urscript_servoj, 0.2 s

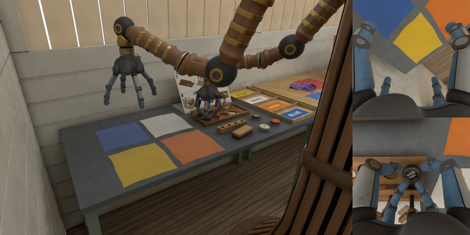R joints -19 25 -13 53 5 -77 -15, 645 30 68, 0 0 -100, 72 70 0, 53, tips 0 -44 179, 45 0 179, 0 28 175, -25 1 174. L joints 25 16 7 99 -2 -114 57, 558 526 298, 0 0 -100, 0 -100 0, 195, tips 0 110 179, 110 0 179, 0 -110 179, -110 0 179. Torso joints 693. Base. Camera -364 844 640, 78 -46 -42, -51 -86 -1
servoj([-0.3232, 0.4406, -0.2251, 0.9200, 0.0959, -1.3448, -0.2673]) # right
rq_move(186) # right
set_thumb([0.000, -0.044, 0.179]) # right
set_index([0.045, 0.000, 0.179]) # right
set_middle([0.000, 0.028, 0.175]) # right
set_ring([-0.025, 0.001, 0.174]) # right
servoj([0.4370, 0.2708, 0.1249, 1.7294, -0.0352, -1.9964, 0.9988]) # left
rq_move(0) # left
set_thumb([0.000, 0.110, 0.179]) # left
set_index([0.110, 0.000, 0.179]) # left
set_middle([0.000, -0.110, 0.179]) # left
set_ring([-0.110, 0.000, 0.179]) # left
set_torso([0.693])
set_base([0.000, 0.000, 0.0000])

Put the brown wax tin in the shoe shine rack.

servoj([-0.3211, 0.3909, -0.2290, 1.0060, 0.0862, -1.3813, -0.2561]) # right
rq_move(164) # right
set_middle([0.000, 0.045, 0.179]) # right
set_ring([-0.045, 0.000, 0.178]) # right
set_base([0.000, 0.000, 0.0002])
